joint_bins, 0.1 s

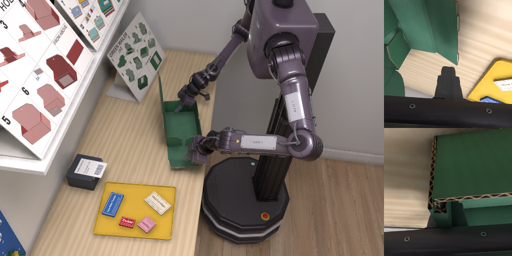R joints -2 31 -50 100 14 -55 45, 417 -119 22, 51 1 -86, -2 100 0, 9. L joints -16 68 -27 116 -19 -24 84, 398 255 100, 50 -27 -82, 12 96 -24, 0. Torso joints 876. Base. Camera 511 1244 1349, -9 -68 -73, -100 8 5

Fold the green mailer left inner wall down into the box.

128 128 128 128 128 128 128 18 140 123 127 113 106 142 131 0 128 128 128 128
